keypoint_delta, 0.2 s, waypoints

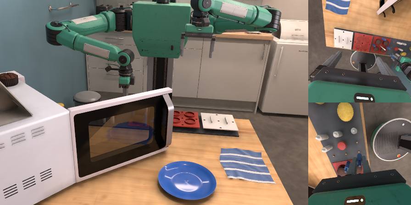R -121 542 1268, 0 100 1, 8 -1 100, 17. L 192 275 1148, 0 100 0, -100 0 9, 110. Base. Camera 634, 2 41 91, 100 -4 0

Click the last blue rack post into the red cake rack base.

R551499499502500517499500483 L501500499499501500499501500 B500500500
